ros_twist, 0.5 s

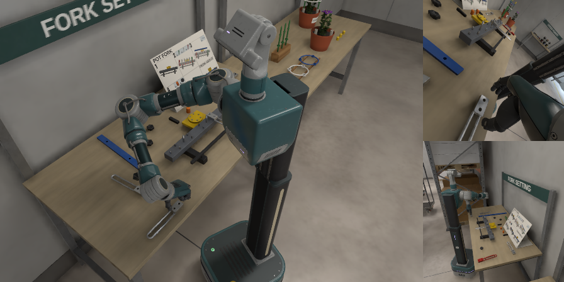R 310 -61 60, 0 0 -100, -90 -44 0, 65, tips 15 7 124, 24 87 125, 7 87 125, -10 40 66, -21 39 59. Base. Camera 527 626 1074, -34 -63 -70, -88 47 0

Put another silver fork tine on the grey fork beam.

twist: {linear: {x: 0.004, y: -0.012, z: -0.042}, angular: {x: 0.00, y: 0.00, z: 0.00}}
gripper: {position: 0.065}
thumb: {thumb_x: 0.000, thumb_y: 0.000, thumb_z: 0.000}
index: {index_x: 0.000, index_y: 0.000, index_z: 0.000}
middle: {middle_x: 0.000, middle_y: 0.000, middle_z: 0.000}
ring: {ring_x: 0.000, ring_y: 0.000, ring_z: 0.000}
little: {little_x: 0.000, little_y: 0.000, little_z: 0.000}
cmd_vel: {linear: {x: 0.000, y: 0.000}, angular: {z: 0.000}}
